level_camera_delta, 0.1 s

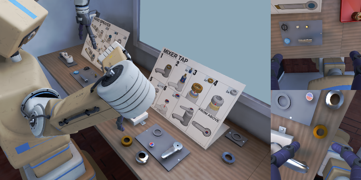R -26 561 514, 0 100 0, -55 0 -83, 61, tips 0 -39 146, 0 39 147. L -247 407 928, 0 100 0, 64 0 -77, 126, tips 0 75 146, 0 -74 147. Base. Camera 677, 0 62 79, 100 0 0

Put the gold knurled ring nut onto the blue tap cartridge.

R494512491500482500501t500500500i500500500 L500500500500500500500 B500500500
